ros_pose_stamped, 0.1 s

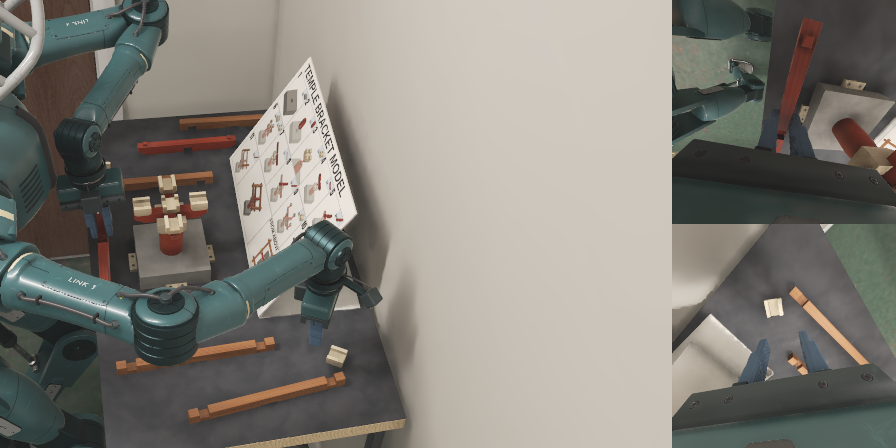R 570 -273 937, 4 -2 -100, -47 -88 0, 42. L 230 26 914, 11 -11 -99, 99 -4 11, 16. Base. Camera 233 -1152 2200, 24 64 -73, 96 -24 11
right_pose: {position: {x: 0.5696, y: -0.2726, z: 0.9375}, orientation: {x: 0.969, y: -0.244, z: 0.020, w: 0.007}}
right_gripper: {position: 0.0417}
left_pose: {position: {x: 0.2303, y: 0.0262, z: 0.9141}, orientation: {x: 0.721, y: 0.689, z: 0.001, w: 0.075}}
left_gripper: {position: 0.0157}
base: {forward: 0.0000, left: 0.0000, turn_left: 0.000}

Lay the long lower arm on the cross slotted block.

right_pose: {position: {x: 0.5972, y: -0.2793, z: 0.9164}, orientation: {x: 0.962, y: -0.269, z: 0.039, w: 0.011}}
left_pose: {position: {x: 0.2304, y: 0.0261, z: 0.9141}, orientation: {x: 0.721, y: 0.689, z: 0.001, w: 0.075}}
left_gripper: {position: 0.0087}
